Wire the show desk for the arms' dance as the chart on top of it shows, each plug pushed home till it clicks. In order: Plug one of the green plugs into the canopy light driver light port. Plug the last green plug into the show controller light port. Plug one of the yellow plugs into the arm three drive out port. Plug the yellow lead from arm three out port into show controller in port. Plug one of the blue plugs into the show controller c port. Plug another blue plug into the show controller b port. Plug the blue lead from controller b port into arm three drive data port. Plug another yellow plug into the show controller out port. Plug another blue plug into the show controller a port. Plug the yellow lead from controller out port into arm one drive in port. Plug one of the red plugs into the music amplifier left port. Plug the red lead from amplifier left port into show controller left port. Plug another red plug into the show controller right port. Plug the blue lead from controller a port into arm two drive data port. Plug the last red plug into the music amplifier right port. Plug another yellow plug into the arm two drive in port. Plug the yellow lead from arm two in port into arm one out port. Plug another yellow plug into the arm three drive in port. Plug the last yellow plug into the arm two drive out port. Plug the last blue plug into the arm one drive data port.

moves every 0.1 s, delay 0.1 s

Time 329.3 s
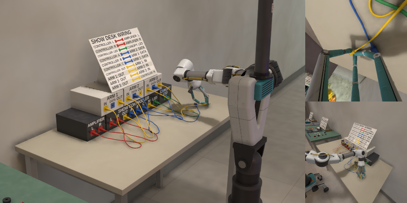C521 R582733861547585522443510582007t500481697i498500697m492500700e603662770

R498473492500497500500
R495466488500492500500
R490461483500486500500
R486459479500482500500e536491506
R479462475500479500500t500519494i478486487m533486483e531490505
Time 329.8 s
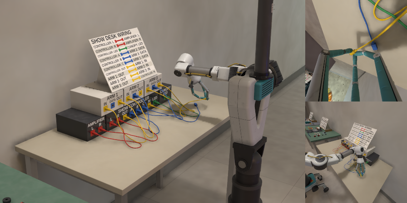C521 R579720857544585528433510574007t500481697i498500697m492500700e615660773

R473467473500477500500t500522493i474484485m537484480
R470475473499476499500t500525491i471482482m540482477
R468480474499476499500t500526491i470481481m542481476
R469483476500477499500t500518494i478485487m533486483
R469484476500477500500t500516495i480486489m532487484
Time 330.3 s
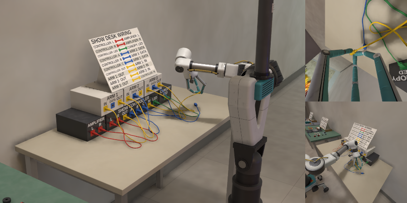C521 R568710848534585540415511551007t500481697i497501697m492500700e623657774

R471485477500476500500
R471486478500476500500t500517495
R471487478500476500500
R471488478500476500500
R472489479500476500500
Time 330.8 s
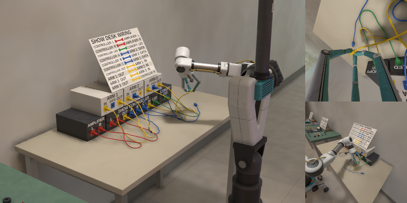C521 R554704839518585550402511516007t500481698i498500697m492500700e627656774

R473491479500476500500
R472492479500476500500
R472493479499476500500
R471493479500476501500
R472493479500476501500e506495501
